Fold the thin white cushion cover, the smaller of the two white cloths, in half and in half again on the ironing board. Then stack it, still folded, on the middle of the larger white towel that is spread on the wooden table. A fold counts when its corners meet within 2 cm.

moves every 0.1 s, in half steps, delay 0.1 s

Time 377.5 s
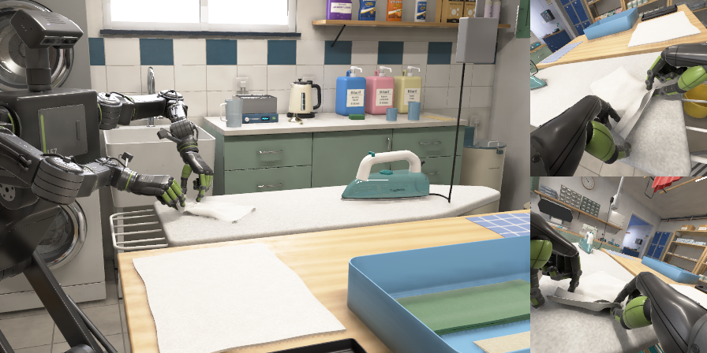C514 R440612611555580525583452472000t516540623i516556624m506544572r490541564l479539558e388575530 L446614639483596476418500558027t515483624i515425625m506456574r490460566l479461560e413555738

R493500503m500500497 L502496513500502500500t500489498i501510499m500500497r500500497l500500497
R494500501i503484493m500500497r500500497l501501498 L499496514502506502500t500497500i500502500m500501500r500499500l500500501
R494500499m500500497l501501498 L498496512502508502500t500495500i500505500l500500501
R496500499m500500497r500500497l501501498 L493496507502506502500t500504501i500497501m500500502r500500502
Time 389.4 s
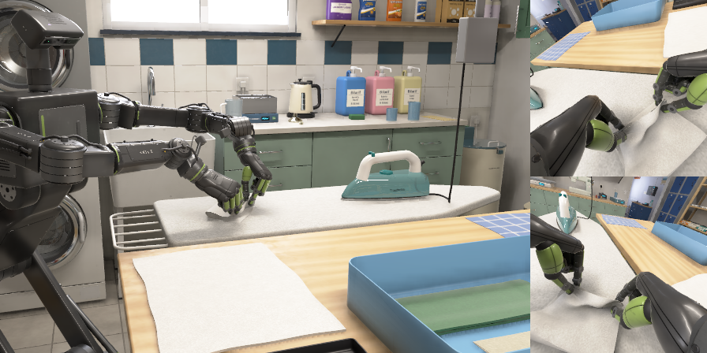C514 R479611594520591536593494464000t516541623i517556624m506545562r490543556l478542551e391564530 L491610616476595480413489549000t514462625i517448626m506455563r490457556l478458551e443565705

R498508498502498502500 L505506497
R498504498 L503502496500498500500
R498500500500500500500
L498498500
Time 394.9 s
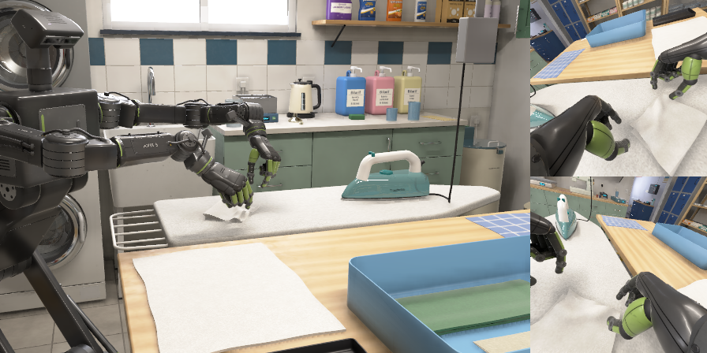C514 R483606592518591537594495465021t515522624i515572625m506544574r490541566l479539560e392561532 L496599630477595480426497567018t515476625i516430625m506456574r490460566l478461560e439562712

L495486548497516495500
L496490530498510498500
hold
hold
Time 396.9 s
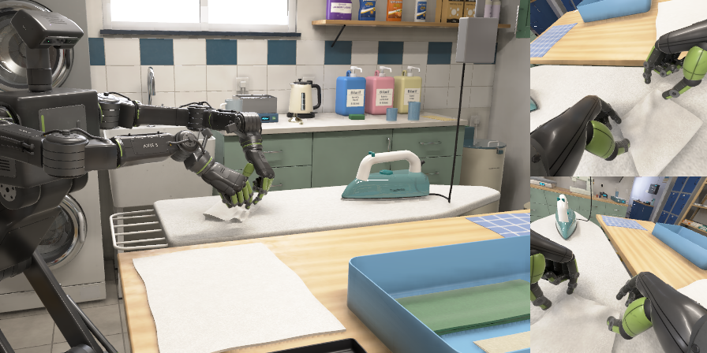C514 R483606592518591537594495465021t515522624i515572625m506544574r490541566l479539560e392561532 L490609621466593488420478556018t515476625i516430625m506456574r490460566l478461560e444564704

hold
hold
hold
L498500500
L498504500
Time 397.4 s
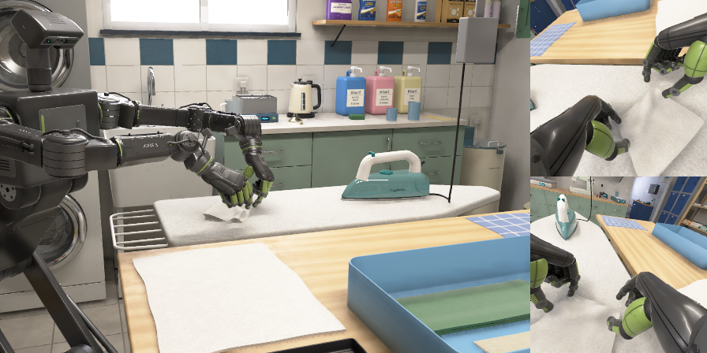C514 R483606592518591537594495465021t515522624i515572625m506544574r490541566l479539560e392561532 L490611621466593488420478556018t515476625i516430625m506456574r490460566l478461560e444564704

hold
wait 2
L496498499
hold
L497498504
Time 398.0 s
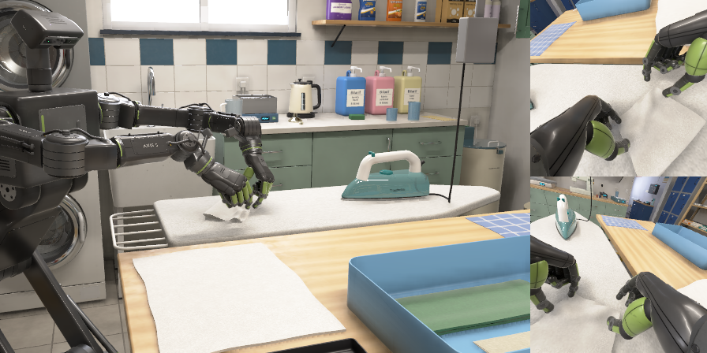C514 R483606592518591537594495465021t515522624i515572625m506544574r490541566l479539560e392561532 L490611621466593488420478556018t515476625i516430625m506456574r490460566l478461560e444564704

L497498506
L497498507
L496498509
L496498511
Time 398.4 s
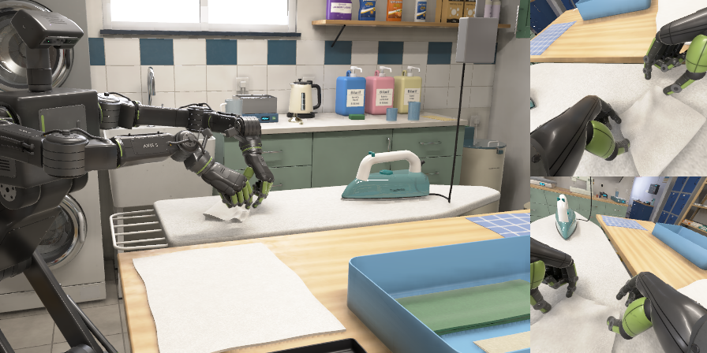C514 R483606592518591537594495465021t515522624i515572625m506544574r490541566l479539560e392561532 L490612622466593488420478556018t515476625i516430625m506456574r490460566l478461560e443564704

L496498509
L497496506
hold
hold
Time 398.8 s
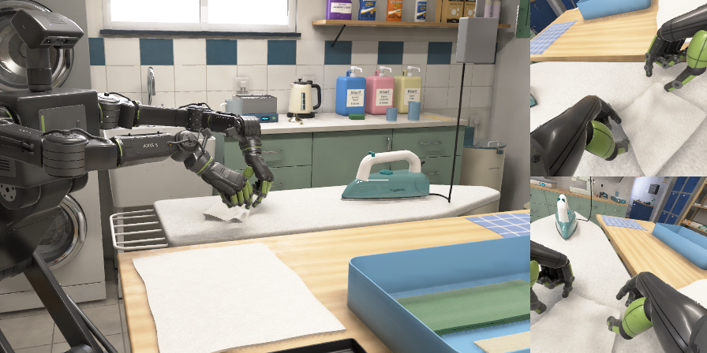C514 R483606592518591537594495465021t515522624i515572625m506544574r490541566l479539560e392561532 L490612624466593488420478556018t515476625i516430625m506456574r490460566l478461560e442564706

hold
L500488498502500502500
L503480496503500505500
L508478491503500507500
L514484489505500507500
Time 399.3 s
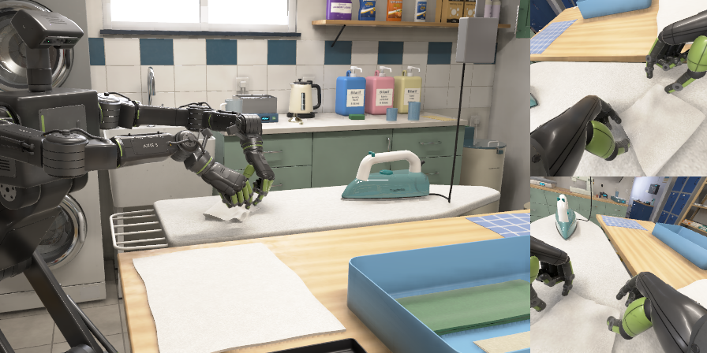C514 R483606592518591537594495465021t515522624i515572625m506544574r490541566l479539560e392561532 L490610624464593489421476556018t515476625i516430625m506456574r490460566l478461560e443564705

L518490483505500505500
L518496479505500505500
L518504481503500505500
L513510486504500503500
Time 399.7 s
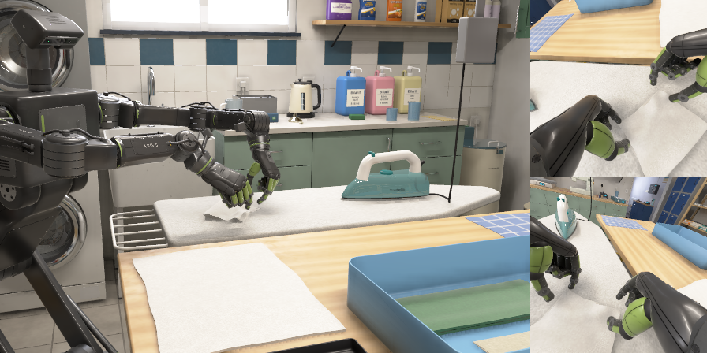C514 R483606592518591537594495465021t515522624i515572625m506544574r490541566l479539560e392561532 L494608620460591492422470555018t515476625i516430625m506456574r490460566l478461560e447563697

L506514491
L499516494
L494510499
L489502502
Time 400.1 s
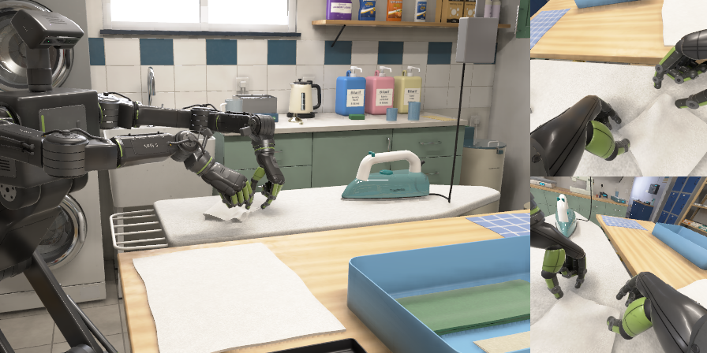C514 R483606592518591537594495465021t515522624i515572625m506544574r490541566l479539560e392561532 L496611618458591493423468555018t515476625i516430625m506456574r490460566l478461560e448564693

L487498506e498496508
L486498508e498494510
L489496506
L491496506
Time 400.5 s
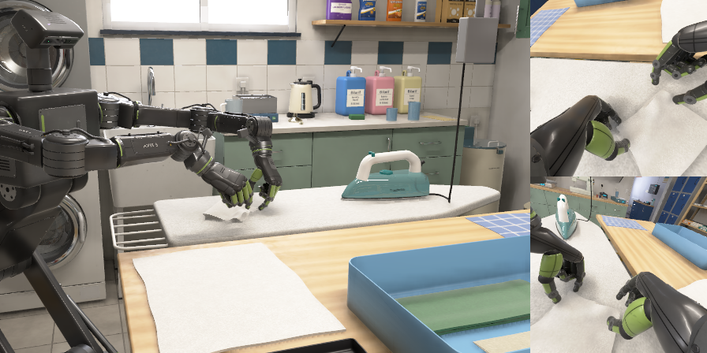C514 R483606592518591537594495465021t515522624i515572625m506544574r490541566l479539560e392561532 L494612619458591494423469555018t515476625i516430625m506456574r490460566l478461560e447564695

L489496506
L491498506
L493498503
hold
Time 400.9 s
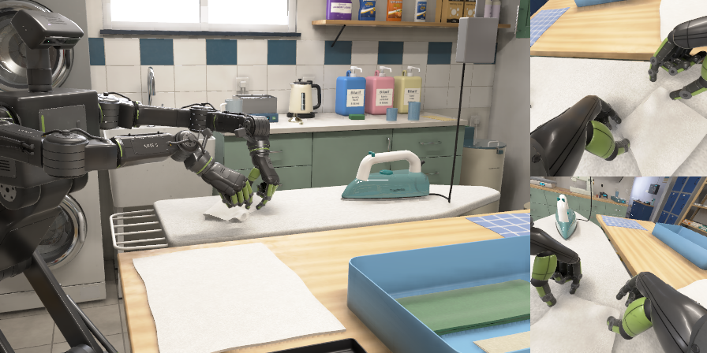C514 R483606592518591537594495465021t515522624i515572625m506544574r490541566l479539560e392561532 L493612621459591493422469555018t515476625i516430625m506456574r490460566l478461560e446564698

hold
hold
L502492498
L507488497
L508476500496502497500
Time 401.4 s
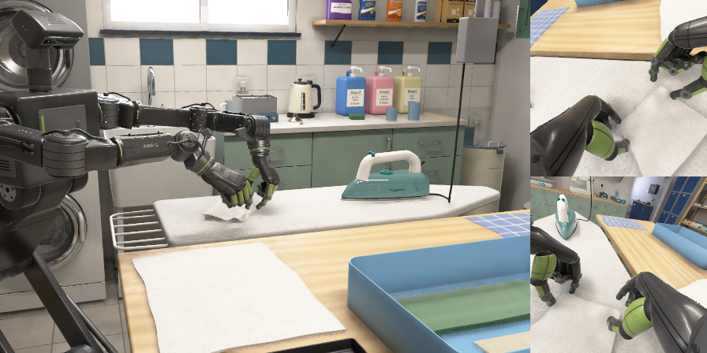C514 R483606592518591537594495465021t515522624i515572625m506544574r490541566l479539560e392561532 L493611621459591493422469555018t515476625i516430625m506456574r490460566l478461560e446564698

R494498501t500499500 L507464505495504495500
R484496509496500499500t500505499i500495499m500500499l500500499 L505454515495506493500
R472494521492498500500t500502500i500498500m499500500l500499500 L502452521494506491500
R459494531490498500500t500506499i501494499m500500499l500500499e503486505 L501454527492508490500
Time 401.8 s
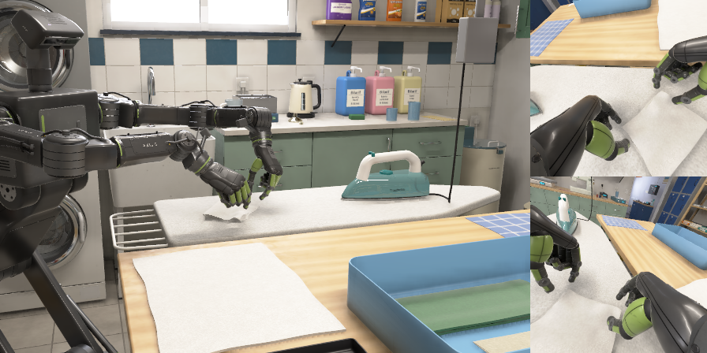C514 R481606593519592535594494465018t515524624i515569625m506544574r490541566l479539559e392561531 L495604623462592492423474558018t515476625i516430625m506456574r490460566l478461560e446562699

R452494538488498500500t500500501i500500501m500500501l501500500e506486509 L498460532491510492500
R454496538486498499500t500504499i500495499m500500499e508488514 L495470536489510494500
R456502536485498501500t499497501i499502501m500500501l500500501e511486518 L492480539489510494500
R461504531487498502500t500499500e511488518 L492488543489510492500
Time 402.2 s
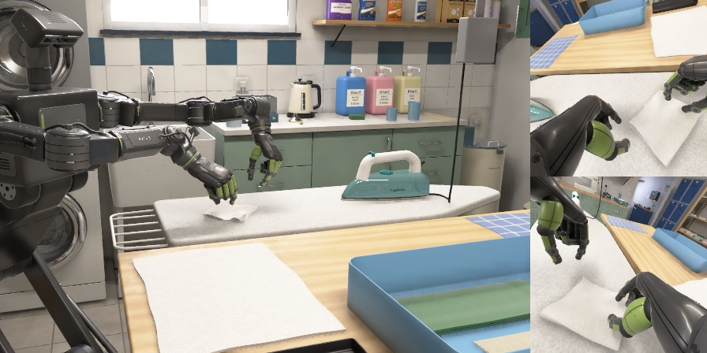C514 R472606601518595526594491467014t515527623i515567625m506543574r490541566l479539559e393558533 L495597630467593487426483565018t515476625i516430625m506456574r490460566l478461560e443560706

R466508526490498500500m500500501 L487496544489510492500e471504545
R473506521493498497500i500501500 L487498546489510492500
R479512516 L487504548489512494500
R484518511498500498500 L486512552489512494500
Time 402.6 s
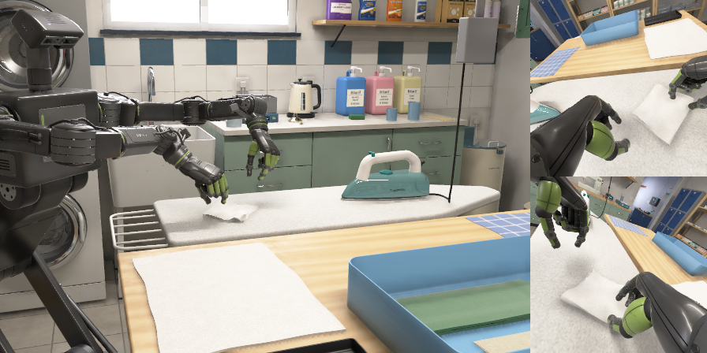C514 R466608606519596520594488469017t515525624i515569626m506543574r490541566l478539560e395556536 L494596640472594482431493572018t515476625i516430625m506456574r490460566l478461560e437560716

R488512508499500496500t500499501 L487510548489510494500
R493506505 L488506530493506495500
R496500501 L494500511
hold
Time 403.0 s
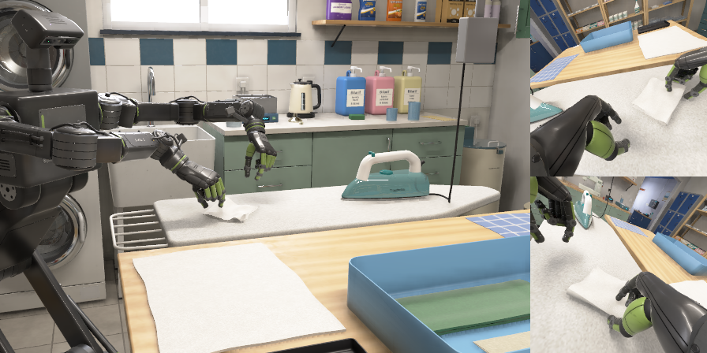C514 R464610608521596519594486469018t515524625i515569625m506543574r490541566l478539560e396559537 L492599648475594478435501576018t515476625i516430625m506456574r490460566l478461560e430561724

hold
hold
hold
R498504502
R497512504498500498500
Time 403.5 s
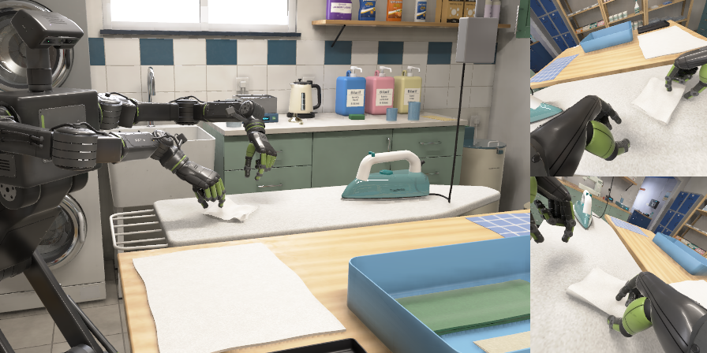C514 R464610608521596520594486469018t515524625i515569625m506543574r490541566l478539560e396559537 L492599648474594478435500576018t515476625i516430625m506456574r490460566l478461560e430561724

R495516503
R496514501500500498500
R498508500500500498500
R498504500
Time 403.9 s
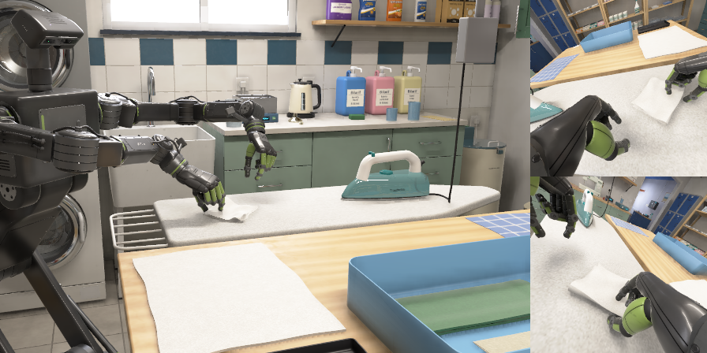C514 R464614608522596519594485469018t515524625i515569625m506543574r490541566l478539560e396561538 L492599648474594478435500576018t515476625i516430625m506456574r490460566l478461560e430561724

hold
hold
hold
R498502498t500506500i500495500
R500502498498502498500
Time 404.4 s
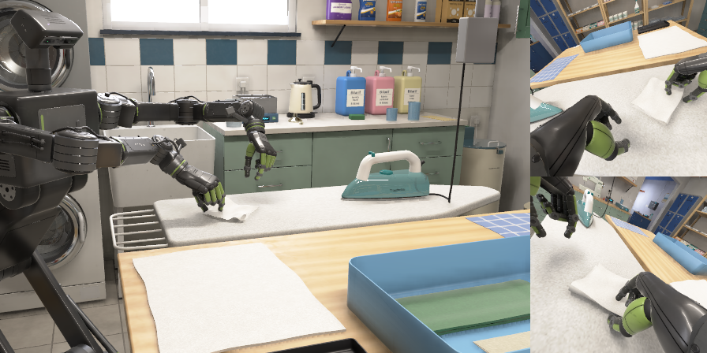C514 R464614609522596519594485469017t515524625i515569625m506543574r490541566l478539560e396561538 L492599648474594478435500576018t515476625i516430625m506456574r490460566l478461560e430561724

R505502497499502496500i500495500
R505500497499500494500t500505500i500494500
R503500494499500494500t500505500i500494500
R503500494497500493500t500505500i501494500
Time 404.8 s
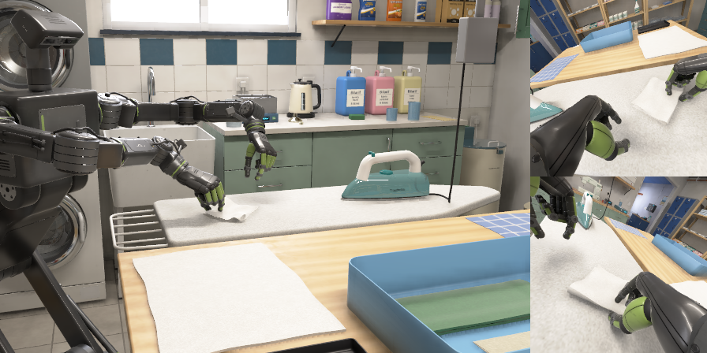C514 R465614608525595518593482469008t515530625i515563626m506543574r490541566l478539560e396561538 L492599648474594478435500576018t515476625i516430625m506456574r490460566l478461560e430561724

R503500496497500493500t500506500i501493500
R503500496496500491500t500507499i501492499
R503502496496500489500t500503499i501491499
R503502494497500485500t500510497i501489497l501500499
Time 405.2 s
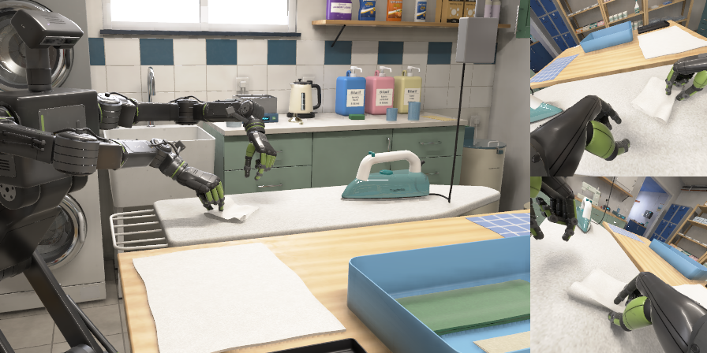C514 R466613608530594516592476470006t516531626i516561627m506543574r490541566l478539560e396562538 L492599648474594478435500576018t515476625i516430625m506456574r490460566l478461560e430561724

R503504494495500485500t501518495i503482494m500500497r500500498l501500497
R503504496t502526491i504476490r500500497
R500502498t502527491i505476490m500500497
R501502496i503476490m500500497r500500497l501500497
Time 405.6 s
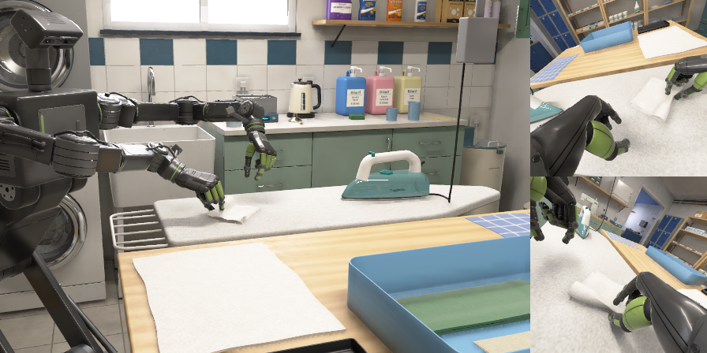C514 R467613608537592514590468471005t515531625i518558627m506543572r490541563l479539557e396563538 L492599648474594478435500576018t515476625i516430625m506456574r490460566l478461560e430561724

Rm500500497r500500497
Rt504518494i503486494m500500497
Rt504520492i503484492m500500497r500500497l500500498
Ri502483492m500500497l500500498
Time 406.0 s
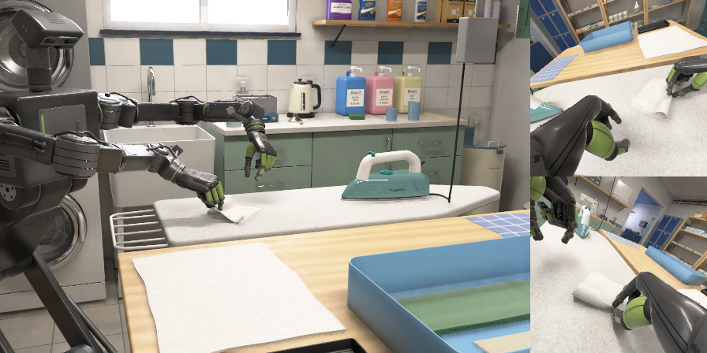C514 R468613607537592514590468471000t515538624i519552625m506544568r490540561l480539555e396563538 L492599648474594478435500576018t515476625i516430625m506456574r490460566l478461560e430561724

Rm500500497r500501497l500500498
Rm500500497l500501498
hold
Rm500501498r499501498
R496498497501500496500l500501499
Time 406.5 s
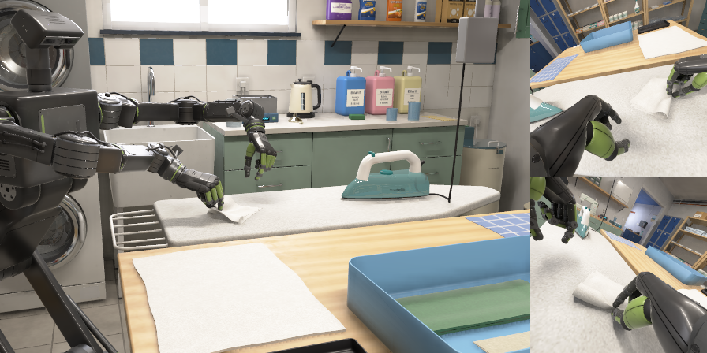C514 R468613607537592514590468471000t513538624i517552625m506544564r491541557l479540552e396563538 L492599648474594478435500576018t515476625i516430625m506456574r490460566l478461560e430561724

R494492499501500494500r499501499
R494488499502500492500r500502499
R494484499502498492500t503516494i503485494m500500499l500501500
R492482498502498490500t503510497i502491497e499494496
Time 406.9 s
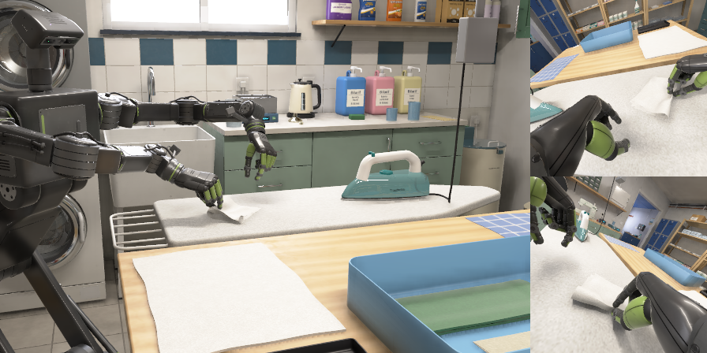C514 R467612607541590515589464471000t514538624i517552625m506545563r490543556l478541551e395564537 L492599648474594478435500576018t515476625i516430625m506456574r490460566l478461560e430561724

R492480500502498488500t502508498i501493498
R492480500500498488500
R494480501502498490500i500493497
R496484499502500492500t502510497
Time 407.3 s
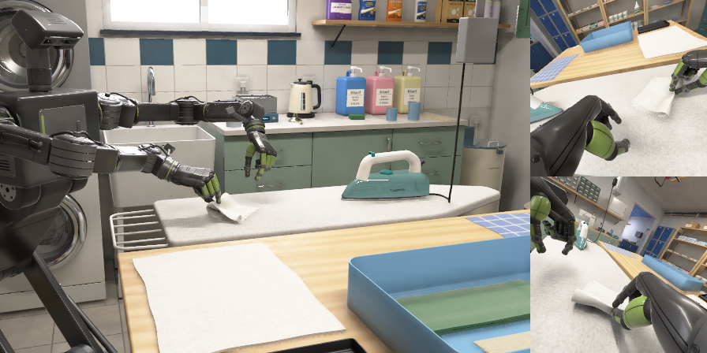C514 R466608608548586516586457472000t514537624i517552625m506545563r490543556l478542551e394563536 L492599648474594478435500576018t515476625i516430625m506456574r490460566l478461560e430561724

R496490499501500496500
Ri501492497
hold
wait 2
L488494490496498499500t500508500i500493500
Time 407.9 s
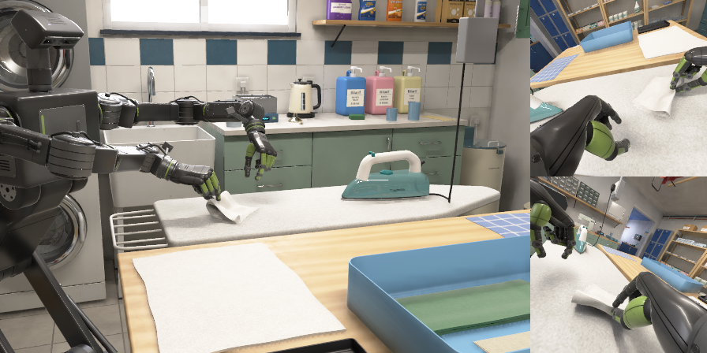C514 R466606608550585517585456472000t514538624i517553625m506545563r490543556l478542551e394563535 L492599648474594478435500576018t515476625i516430625m506456574r490460566l478461560e430561724

L476490479493496497500t500514500i500487500
L467488469487494493500
L460486464485494491500
L455488459483492491500
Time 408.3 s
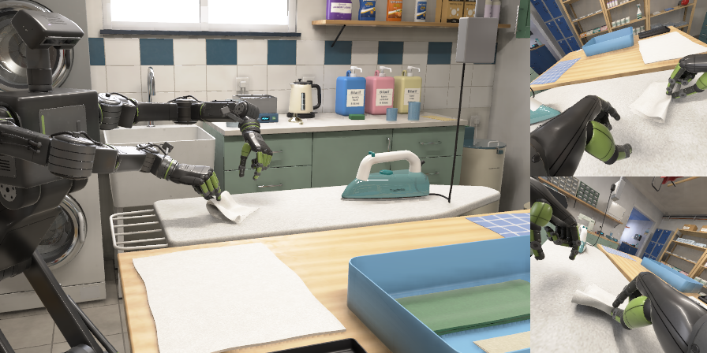C514 R466606608550585517585456472000t514538624i517553625m506545563r490543556l478542551e394563535 L488597644477593472433506574034t515487625i516419625m506456574r490460566l478461560e427560726

L456490455481492490500
L458496455481492490500
L459500458481492490500
L462506462483492491500
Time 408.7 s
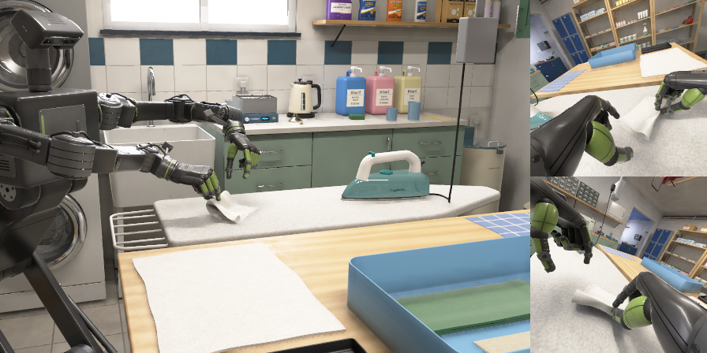C514 R466606608550585517585456472000t514538624i517553625m506545563r490543556l478542551e394563535 L480596634486590459430520569038t515490625i516417625m506456574r490460566l478461560e423560730

L468510465487494491500
L472514468489496492500
L475518471491496494500
L478522475491496494500
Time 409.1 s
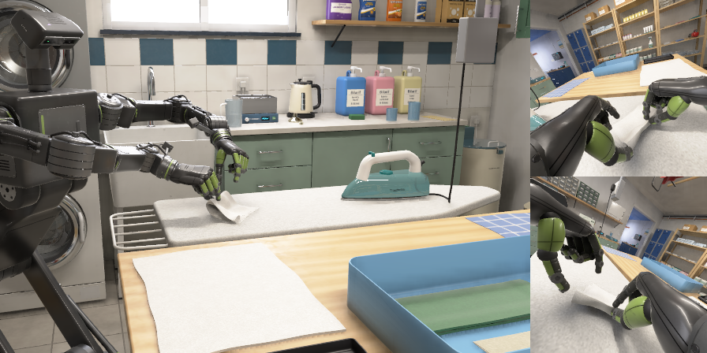C514 R466606608550585517585456472000t514538624i517553625m506545563r490543556l478542551e394563535 L474598627494586450429531563038t515490625i516417625m506456574r490460566l478461560e421560732

L484526479493496495500
L489528484
L492528486498500500500
L498526489
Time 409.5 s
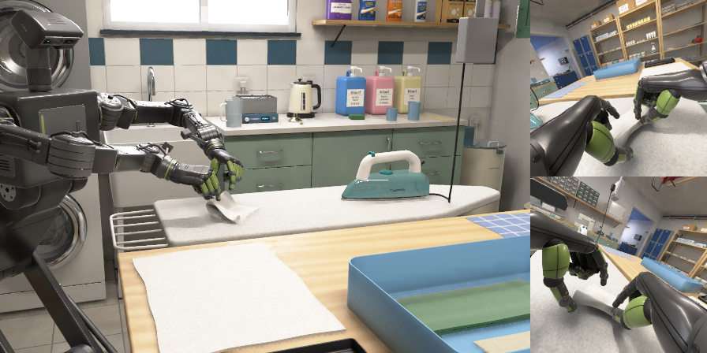C514 R466606608550585517585456472000t514538624i517553625m506545563r490543556l478542551e394563535 L471604622498584445428537559038t515490625i516417625m506456574r490460566l478461560e422563731

L504522489
L509514487
L512508488
L517502487e515502487
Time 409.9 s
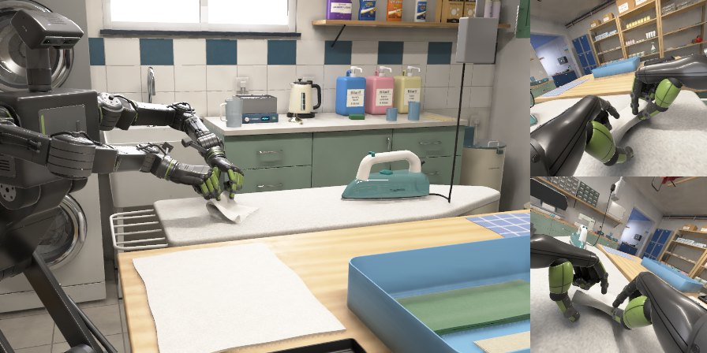C514 R466606608550585517585456472000t514538624i517553625m506545563r490543556l478542551e394563535 L472609620498583445428537559038t515490625i516417625m506456574r490460566l478461560e424566728

L519500483e518504483
L519498483e518504483
L517498485
L510496492
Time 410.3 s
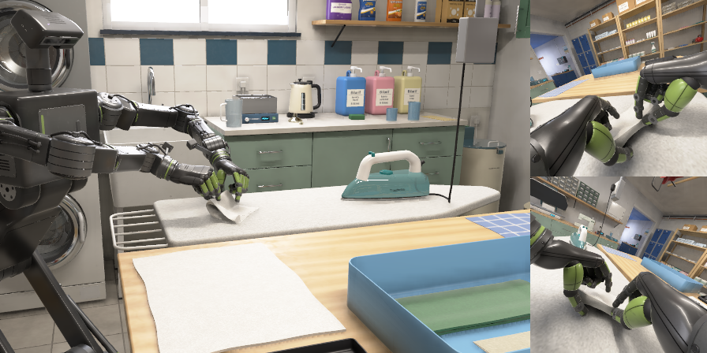C514 R466606608550585517585456472000t514538624i517553625m506545563r490543556l478542551e394563535 L476610617498584445428537559038t515490625i516417625m506456574r490460566l478461560e428567725

hold
L498498500
hold
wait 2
R498492498
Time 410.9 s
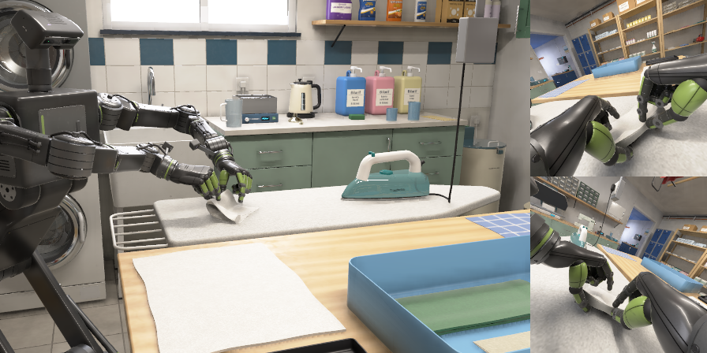C514 R466606608550585517585456472000t514538624i517553625m506545563r490543556l478542551e394563535 L478610616498584445428537559038t515490625i516417625m506456574r490460566l478461560e429567724

R501484496502498500500
R503480496504498503500 L498496498
R501484496 L503496496
R501490496504500503500 L505498495
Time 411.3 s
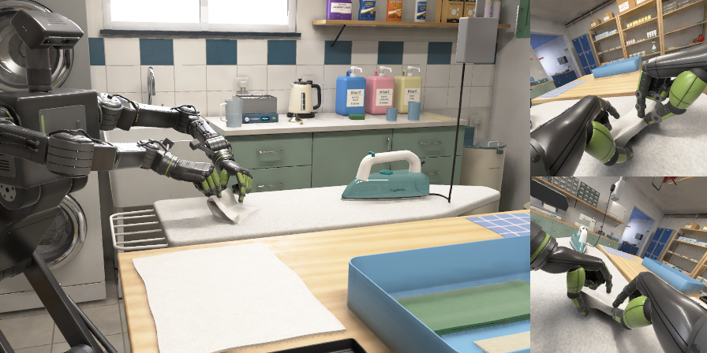C514 R467604607549585519586457472000t514538624i517553625m506545563r490543556l478542551e394562534 L478610615498584445428537559038t515490625i516417625m506456574r490460566l478461560e429567724

R500492498506498503500 L505498493
R500494498506498503500 L505498493
R500496498503500505500 L505498493
R503500496502500509500e503490505 L503496494
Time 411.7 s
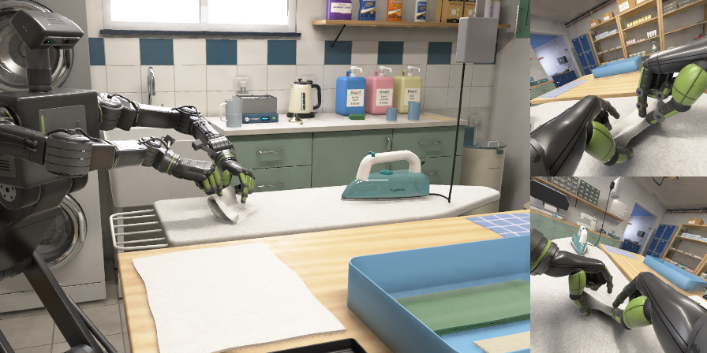C514 R467603607546586522587460471000t514538624i517553625m506545563r490543556l478542551e393561533 L480610614498584445428537559038t515490625i516417625m506456574r490460566l478461560e430568722

R507502497504500511500 L500492498
R509502496504500511500 L498492500
R509504498506500511500 L496492499
R511502496506500511500 L496490497
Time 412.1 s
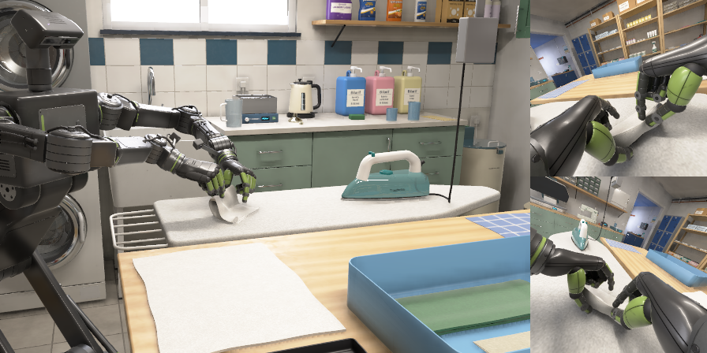C514 R469604607539589524590468470000t514538624i517553625m506545563r490543556l478542551e394560533 L481609614498584445428537559038t515490625i516417625m506456574r490460566l478461560e431567722

R509502498504500511500
L496494499
R498500498502500502500
hold
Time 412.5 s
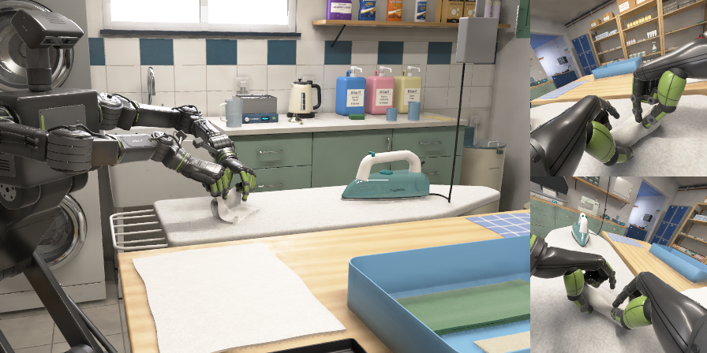C514 R471605607534590526592475469000t514538624i517553625m506545563r490543556l478542551e394559534 L481608614498584445428537559038t515490625i516417625m506456574r490460566l478461560e431567722

R498498498500500500500
L498498498
hold
hold
hold
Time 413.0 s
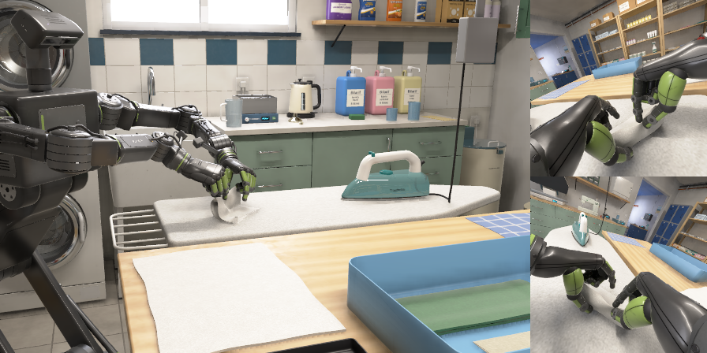C514 R471605606533591526592475469000t514538624i517553625m506545563r490543556l478542551e394559534 L481608614498584445428537559038t515490625i516417625m506456574r490460566l478461560e431567722

R494498501 L489496504
R492498500 L480494510
R490498500500500502500 L476492518
R490500500 L473488521
R489504502501500504500 L475484524502500500500
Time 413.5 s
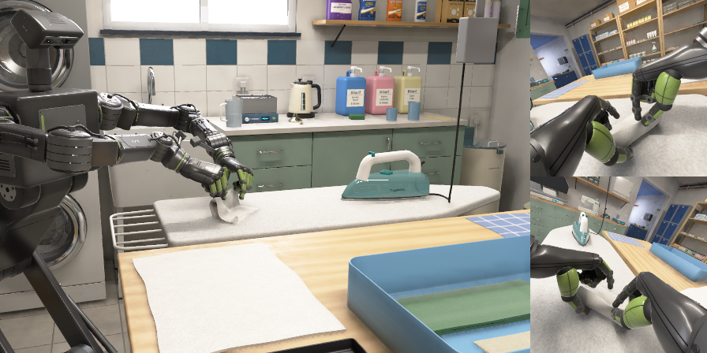C514 R470605607533591526592476469000t514538624i517553625m506545563r490543556l478542551e394559534 L478608616498584445428537559038t515490625i516417625m506456574r490460566l478461560e428566724

R491508502503500507500e502496502 L479480526504502501500
R493508503504500509500 L483474527506504503500
R494510501504500509500 L486472530507504503500t500492500i500506500
R496510499502500509500 L492470533507506503500t500486500i500512500
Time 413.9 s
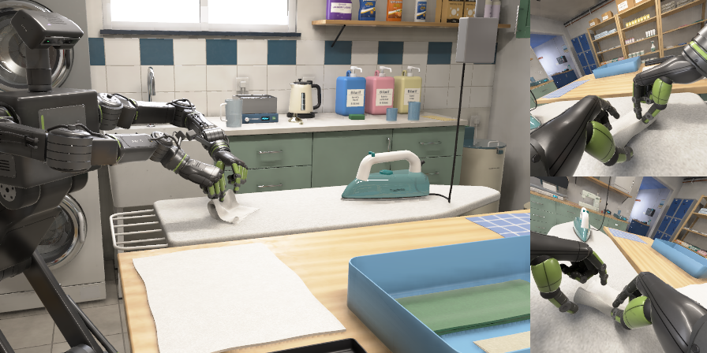C514 R468607607528592528593481469000t514538624i517553625m506545563r490543556l478542551e394559534 L474604622497585447428535561038t515490625i516417625m506456574r490460566l478461560e424562729

R498508498502500509500t502509497 L497470536507506505500i500512500
R498502500503500507500t502505498i500497498m500500502r500499502l500499501 L503476537507508507500t500497499i500503500l500500499
R496498499t501497500i499505500m500499507r500498505l501499503 L509484538509510508500t500492498i500508499m500500498r500500498l500500498
Rt501492500i498511500r500496507l501497506 L515492539508510510500t500499500i500502500m500501500r500500499l501500500
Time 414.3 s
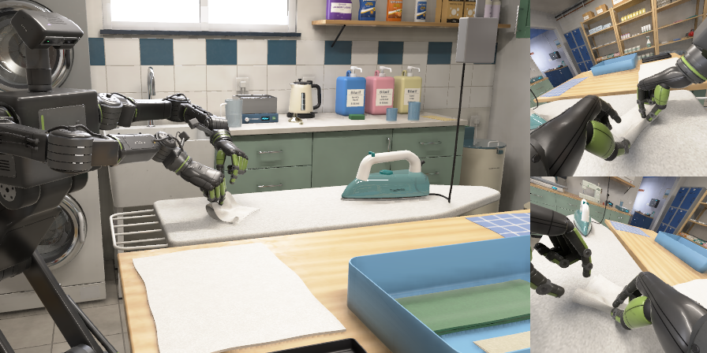C514 R468609607523593530594487469000t514538624i517553625m506545563r490543556l478542551e394560534 L473598630491587452430529565020t515477625i516428625m506456574r490460566l478461560e420558733

R496496499t501491501i498512501m500499509r500498508l501498507 L519498538506510509500t501491498i501510498m500500498r500500498l501500499
R496494501i499508501r500499505 L520504534506510509500t500501501i500499501m500500501r500500501l500500501
R494494501r500501503 L521506530506508509500t500496499i500505499r500499500l500500499
Rl500500501 L520506524505506507500t499504501i499496501r500500501l500500501
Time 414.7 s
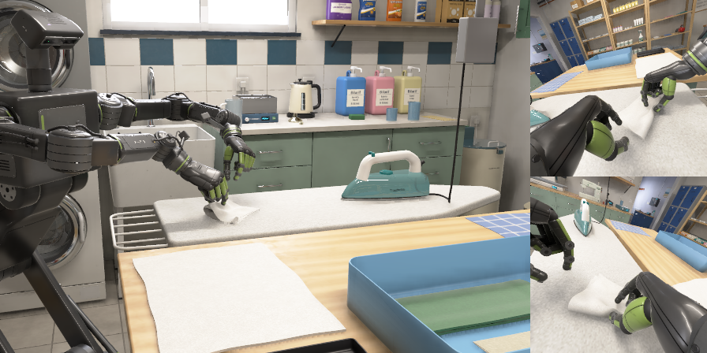C514 R468609608523593530594487469009t515530624i515564625m506543573r490540565l479539558e394559534 L477598639481589458434520572011t516472623i516434624m506457573r490460565l479461559e420558733

R496496499r500500501 L515506519505506505500r500500501
R496496499 L506502511504504503500
hold
L498498500
